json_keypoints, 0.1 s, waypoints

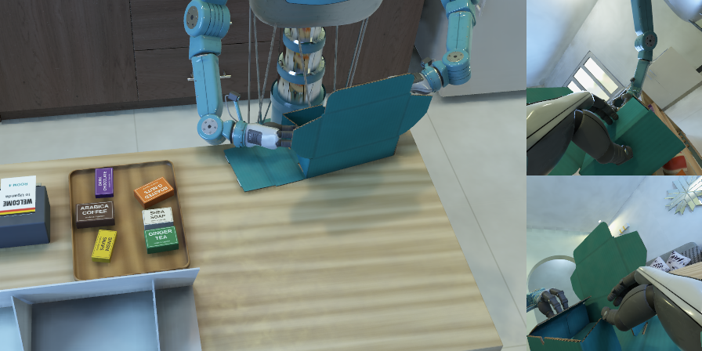R 489 -118 873, -14 97 -18, 90 20 40, 16, tips 19 36 122, 21 66 125, 5 67 125. L 439 84 882, 12 -58 -81, -16 79 -59, 54, tips 15 -13 125, 21 -81 126, 4 -82 125. Base. Camera 1846 -529 2222, -67 16 -73, 18 98 5
{"right": {"points": [505.8, -235.2, 894.8, 473.0, -122.0, 865.9, 505.0, -114.7, 880.1], "thumb": [19.2, 35.7, 122.1], "index": [21.0, 66.1, 125.3], "middle": [4.8, 66.7, 125.3]}, "left": {"points": [424.7, 153.2, 978.9, 433.3, 113.2, 860.2, 445.3, 55.0, 903.5], "thumb": [15.1, -12.9, 124.6], "index": [21.3, -80.8, 125.5], "middle": [4.1, -82.1, 125.4]}, "base": [0.0, 0.0, 0.000]}

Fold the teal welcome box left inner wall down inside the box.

{"right": {"points": [503.5, -237.0, 890.4, 466.8, -124.7, 860.0, 505.7, -115.8, 876.7], "thumb": [15.2, 27.2, 123.9], "index": [20.9, 64.8, 125.0], "middle": [3.9, 66.6, 125.3]}, "left": {"points": [430.7, 125.8, 977.4, 433.5, 111.4, 853.0, 446.9, 47.1, 881.4], "thumb": [15.1, -13.4, 124.6], "index": [21.1, -81.0, 125.2], "middle": [4.1, -79.0, 125.3]}, "base": [0.3, -0.7, 0.000]}
